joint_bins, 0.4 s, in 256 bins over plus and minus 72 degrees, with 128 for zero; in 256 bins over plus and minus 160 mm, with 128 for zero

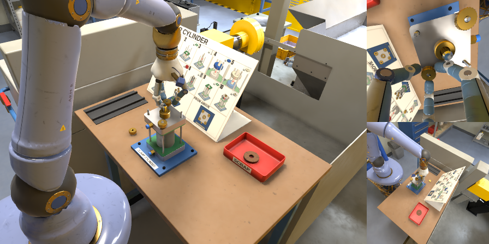R joints -1 15 14 103 -4 63 -113, 473 92 166, 0 0 -100, -63 78 0, 29, tips 0 -22 145, 21 10 146, -18 13 146. Torso joints 503. Base. Camera 1 -407 646, 57 52 -64, 69 -72 3

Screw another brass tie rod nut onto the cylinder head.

128 128 128 128 128 128 127 46 128 129 129 125 128 128 128 126 128 128 128 128 128
